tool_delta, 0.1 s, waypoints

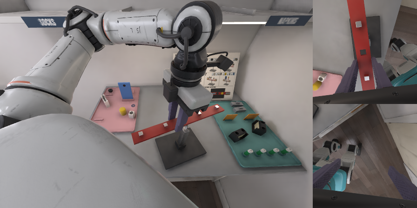R 337 250 -78, -11 98 -14, 80 0 -60, 128. L 63 290 202, 0 100 1, 38 1 -92, 36. Base. Head 38 45. Camera 1358, 0 71 71, 100 0 0

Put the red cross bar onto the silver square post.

R500500500501500500500 L515511507500500506465 B500500500 E500499
